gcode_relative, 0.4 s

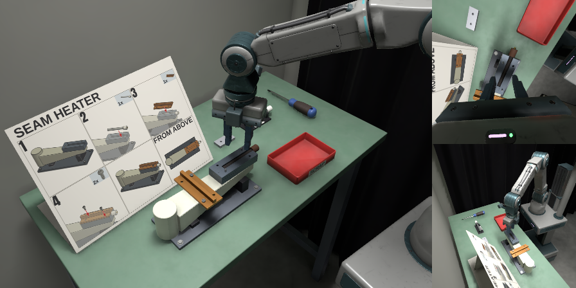R 466 288 150, 0 0 -100, -83 -56 0, 36. Camera -62 712 730, 62 -43 -66, -57 -82 -1

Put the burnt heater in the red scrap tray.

G91 G1 X7.3 Y-51.5 Z-7.8 A-0.2 B0.1 C-22.2 S35.6
